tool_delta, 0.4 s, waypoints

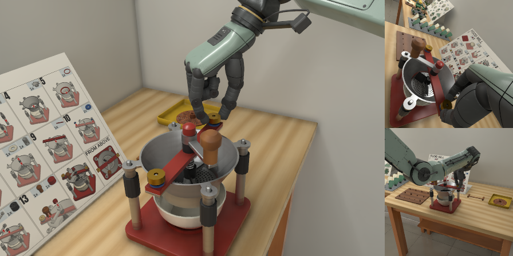R 36 295 567, 1 100 0, -95 1 -32, 7, tips 18 38 148, 21 76 150, 8 52 82, -13 48 73. Base. Camera 482, -1 50 87, 100 2 0

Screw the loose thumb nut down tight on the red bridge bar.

R501500501499500565493t503515495i502487496m500500495r500502496 B500500500
